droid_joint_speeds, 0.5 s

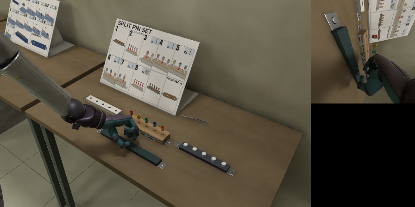R joints -62 87 -32 89 99 -26 -72, 548 134 29, 19 -72 -67, 97 26 0, 7, tips 17 31 106, 18 64 108, 6 43 74, -10 40 66, -21 39 60. Torso joints 840. Base. Camera 181 -442 725, 50 62 -61, 78 -63 0

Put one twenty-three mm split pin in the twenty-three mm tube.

[0.00, 0.01, 0.00, -0.01, 0.00, 0.00, 0.01, 0.92, 0.000, 0.000, 0.000, 0.000, 0.000, 0.000, 0.000, 0.000, 0.000, 0.000, 0.000, 0.000, 0.000, 0.000, 0.000, 0.000, 0.000, 0.000, 0.000]
